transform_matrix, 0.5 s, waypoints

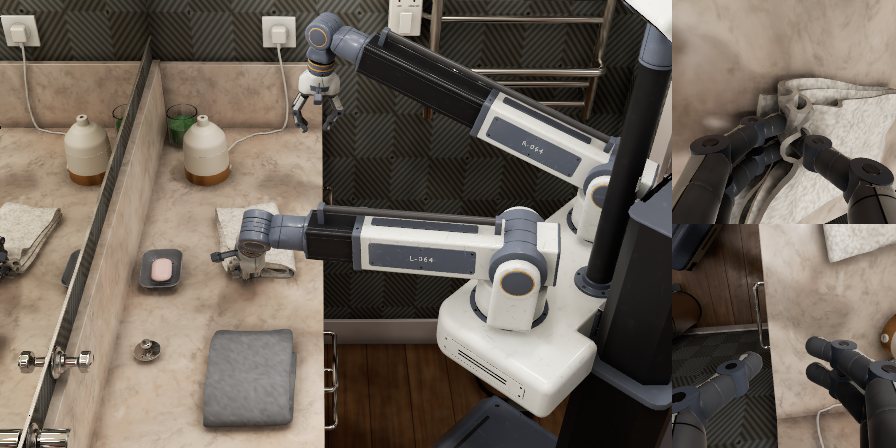R 692 55 193, 8 3 -100, 70 71 8, 34, tips 0 -26 146, 12 25 147, -12 25 147. L 583 379 30, 49 -25 -83, 74 -39 55, 0, tips 0 12 146, 12 -5 147, -12 -5 147. Camera -540 1280 1308, 53 -56 -63, -72 -70 1
right matrix: -0.705 0.705 0.082 0.692 0.708 0.705 0.027 0.055 -0.039 0.077 -0.996 0.193; gripper: 0.034; thumb: 0.000 -0.026 0.146; index: 0.012 0.025 0.147; middle: -0.012 0.025 0.147
left matrix: 0.465 0.736 0.493 0.583 0.886 -0.390 -0.253 0.379 0.006 0.554 -0.833 0.030; gripper: 0.000; thumb: 0.000 0.012 0.146; index: 0.012 -0.005 0.147; middle: -0.012 -0.005 0.147

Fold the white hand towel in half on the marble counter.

right matrix: -0.705 0.705 0.082 0.692 0.708 0.705 0.027 0.054 -0.039 0.077 -0.996 0.193
left matrix: 0.466 0.851 0.242 0.579 0.885 -0.450 -0.124 0.381 0.003 0.272 -0.962 0.031; gripper: 0.041; thumb: 0.000 0.032 0.145; index: 0.012 -0.031 0.146; middle: -0.012 -0.031 0.146
